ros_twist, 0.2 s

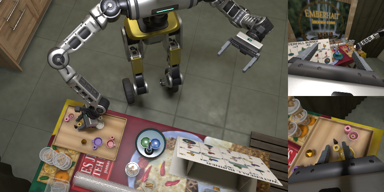R 369 -501 754, 4 -68 -73, -100 -6 0, 38. L 398 200 1128, 52 -84 -13, -85 -51 -13, 110. Camera 821 -287 2070, -36 10 -93, 26 97 0

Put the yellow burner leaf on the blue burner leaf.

right_twist: {linear: {x: 0.000, y: 0.000, z: 0.000}, angular: {x: 0.00, y: 0.00, z: 0.00}}
right_gripper: {position: 0.000}
left_twist: {linear: {x: 0.000, y: 0.000, z: 0.000}, angular: {x: 0.00, y: 0.00, z: 0.00}}
left_gripper: {position: 0.110}
